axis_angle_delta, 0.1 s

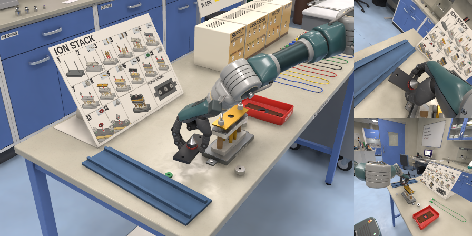R 499 -235 76, 1 1 -100, 100 -1 1, 38, tips 15 20 124, 24 73 125, 7 73 125, -10 43 56, -22 42 51. Base. Camera 167 528 636, 38 -78 -50, -90 -44 0

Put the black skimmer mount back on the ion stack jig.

position: -0.1 0.0 4.6; rotation: -0.50 0.70 0.50 0.1; gripper: 2.4; thumb: 0.2 2.3 -0.6; index: -0.1 -1.2 -0.3; middle: -0.1 -1.1 -0.4; ring: 0.0 0.0 0.0; little: 0.0 0.0 0.0
base: 0.0 0.0 0.0
